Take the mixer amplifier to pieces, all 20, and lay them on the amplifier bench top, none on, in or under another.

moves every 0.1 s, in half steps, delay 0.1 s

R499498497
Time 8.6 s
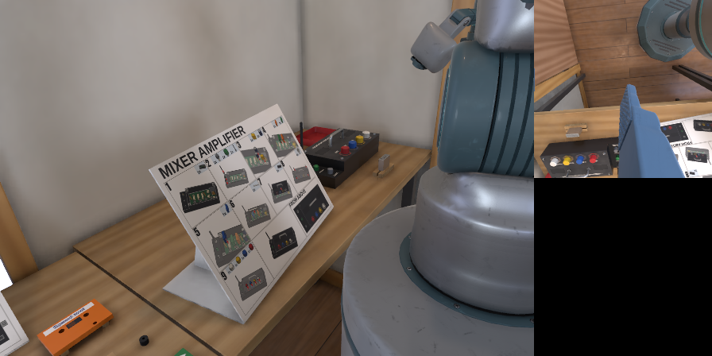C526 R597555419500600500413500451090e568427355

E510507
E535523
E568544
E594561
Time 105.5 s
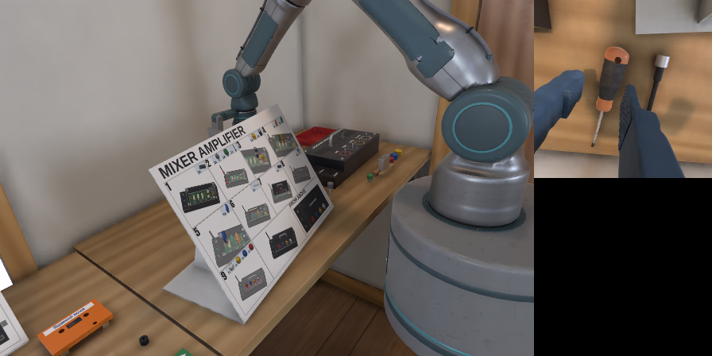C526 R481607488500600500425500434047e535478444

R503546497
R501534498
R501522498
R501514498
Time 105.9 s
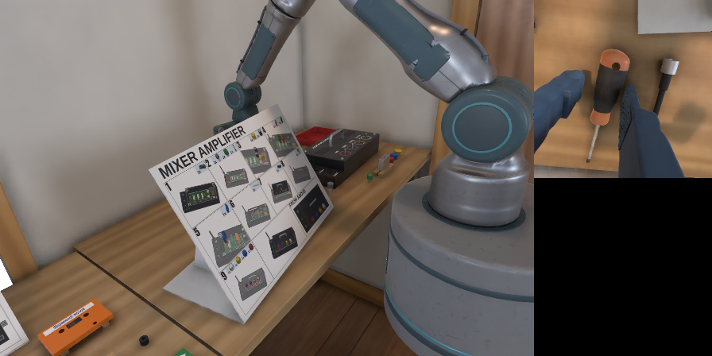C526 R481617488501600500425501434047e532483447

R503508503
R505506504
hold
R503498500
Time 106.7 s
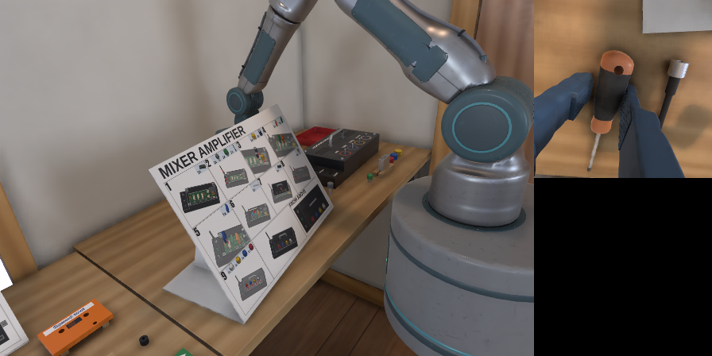C526 R482619488500600500424500435033e532484448

R501496498500500500490
R501494498500500500490
R501488498
R501478498
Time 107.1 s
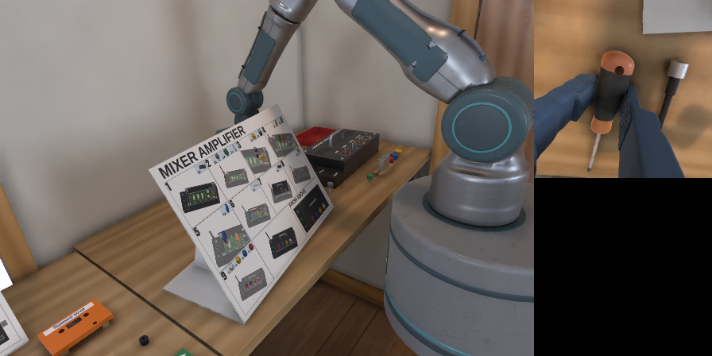C526 R482619488500600500425500434032e532483448

R502470501
R502464501
R500460500
R500470500
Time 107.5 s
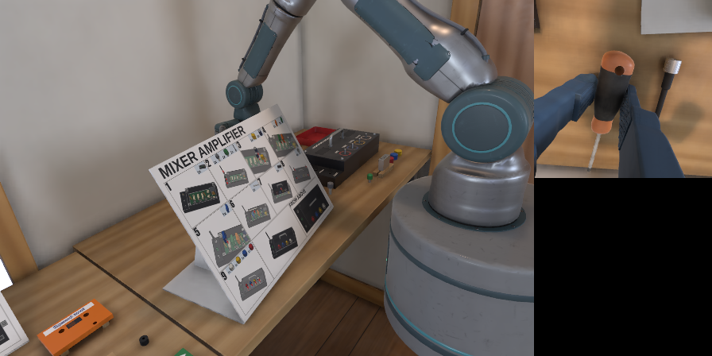C526 R482612489500600500425500434032e534480446

R501488498
hold
hold
R503476497497506497500
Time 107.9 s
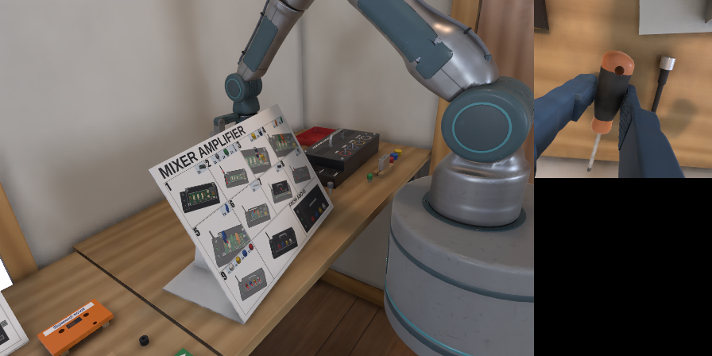C526 R482610489500600500425500434032e535479445

R505452494492514493500
R512432495483524489500
R521428493475534483500
R523430495468540482500
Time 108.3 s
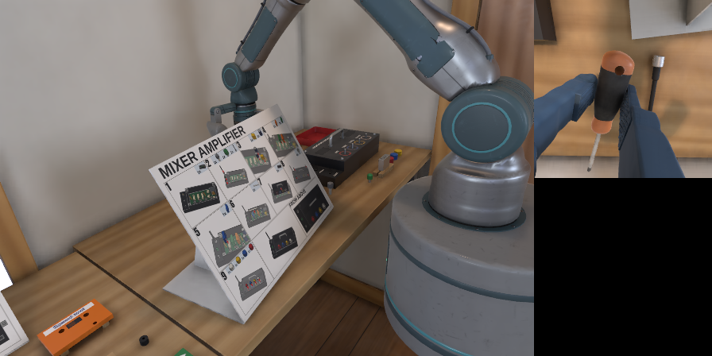C526 R483600488506599491416500445032e538477445

R526438492465540484500
R529446492462540486500
R530452491462542486500
R531458489461542491500
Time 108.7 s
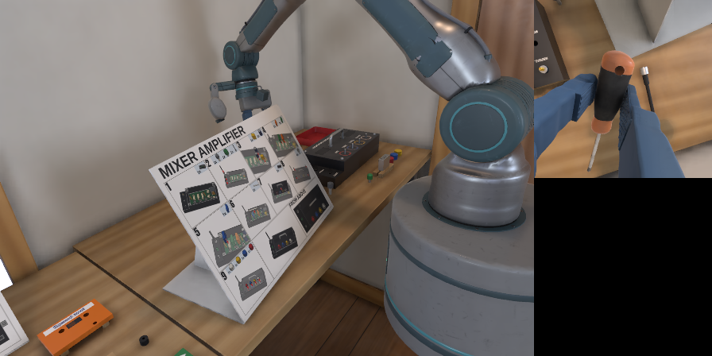C526 R489587487510593464404500473032e541479452

R531460489460542495500
R532464489460542498500
R533466491462542501500
R532466490462542504500
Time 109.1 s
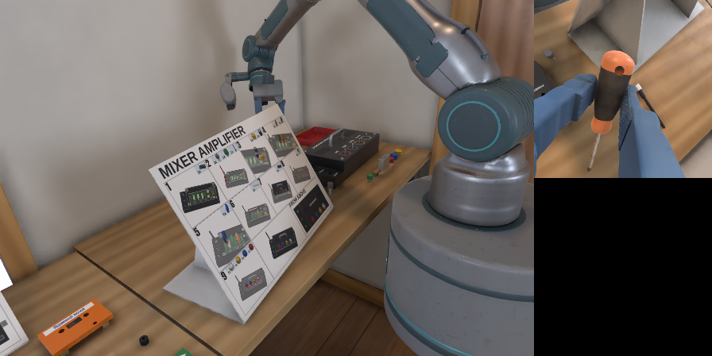C526 R495580485497578438400500504032e548481460

R531464492462542507500
R531468493463542510500
R532472495464542513500
R534474493464540514500
